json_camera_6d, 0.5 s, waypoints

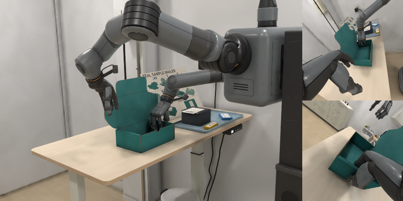R 49 141 1602, 3 98 19, -70 15 -70, 3, tips 16 31 123, 24 49 125, 6 51 124, -13 53 119. L -151 33 1273, 21 96 18, -8 20 -98, 70, tips 17 -3 124, 28 -90 125, 6 -90 125, -16 -90 121. Base. Camera 1392, -3 -98 -21
{"right": {"position": [0.049, 0.141, 1.602], "rotation": [0.713, 0.113, -0.692, -0.701, 0.154, -0.697], "gripper": 0.003, "thumb": [0.016, 0.031, 0.123], "index": [0.024, 0.049, 0.125], "middle": [0.006, 0.051, 0.124], "ring": [-0.013, 0.053, 0.119]}, "left": {"position": [-0.151, 0.033, 1.273], "rotation": [0.974, -0.195, -0.114, -0.075, 0.197, -0.978], "gripper": 0.070, "thumb": [0.017, -0.003, 0.124], "index": [0.028, -0.090, 0.125], "middle": [0.006, -0.090, 0.125], "ring": [-0.016, -0.090, 0.121]}, "base": [0.000, 0.000, 0.000]}

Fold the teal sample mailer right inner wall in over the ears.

{"right": {"position": [0.054, 0.143, 1.594], "rotation": [0.714, 0.119, -0.690, -0.700, 0.159, -0.696], "gripper": 0.000, "thumb": [0.022, 0.066, 0.106], "index": [0.022, 0.027, 0.113], "middle": [0.006, 0.041, 0.118], "ring": [-0.013, 0.052, 0.119]}, "left": {"position": [-0.146, 0.032, 1.263], "rotation": [0.976, -0.188, -0.114, -0.074, 0.205, -0.976], "gripper": 0.071, "thumb": [0.017, -0.004, 0.123], "index": [0.027, -0.090, 0.125], "middle": [0.006, -0.090, 0.125], "ring": [-0.016, -0.090, 0.121]}, "base": [0.001, 0.000, 0.007]}
